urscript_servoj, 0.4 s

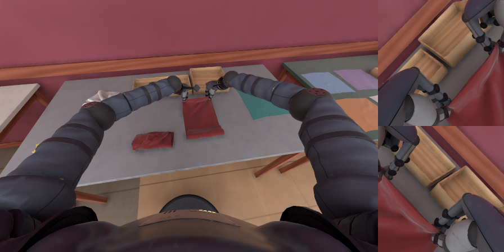R joints 81 24 -101 56 85 -33 12, 729 -123 51, 4 6 -100, 90 44 6, 0, tips 15 36 125, 24 49 125, 7 49 126, -10 40 63, -21 39 57. L joints 71 14 -82 63 43 -52 51, 708 25 54, 7 -5 -100, -98 18 -8, 0, tips 15 -35 125, 24 -48 125, 7 -50 126, -10 -43 56, -22 -42 51. Torso joints 683. Base. Head 0 54. Camera 123 0 584, 58 0 -81, 0 -100 0
servoj([1.4077, 0.4146, -1.7623, 0.9835, 1.4868, -0.5683, 0.2048]) # right
rq_move(255) # right
set_thumb([0.015, 0.036, 0.125]) # right
set_index([0.024, 0.049, 0.125]) # right
set_middle([0.007, 0.049, 0.126]) # right
set_ring([-0.010, 0.040, 0.063]) # right
set_little([-0.021, 0.039, 0.057]) # right
servoj([1.2339, 0.2486, -1.4378, 1.1053, 0.7460, -0.9135, 0.8827]) # left
rq_move(255) # left
set_thumb([0.015, -0.035, 0.125]) # left
set_index([0.024, -0.048, 0.125]) # left
set_middle([0.007, -0.050, 0.126]) # left
set_ring([-0.010, -0.043, 0.056]) # left
set_little([-0.022, -0.042, 0.051]) # left
set_torso([0.683])
set_base([0.000, 0.000, 0.0000])
set_head([-0.0006, 0.9495])

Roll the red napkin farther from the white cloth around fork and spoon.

servoj([1.4251, 0.4374, -1.7639, 1.0293, 1.4562, -0.5623, 0.2461]) # right
set_thumb([0.016, 0.049, 0.120]) # right
set_index([0.023, 0.044, 0.123]) # right
set_middle([0.006, 0.042, 0.123]) # right
set_ring([-0.010, 0.040, 0.059]) # right
set_little([-0.020, 0.039, 0.054]) # right
servoj([1.2423, 0.2574, -1.4315, 1.1291, 0.7446, -0.9296, 0.8863]) # left
rq_move(254) # left
set_thumb([0.016, -0.050, 0.120]) # left
set_index([0.022, -0.043, 0.123]) # left
set_middle([0.006, -0.043, 0.122]) # left
set_ring([-0.010, -0.043, 0.055]) # left
set_little([-0.021, -0.041, 0.052]) # left
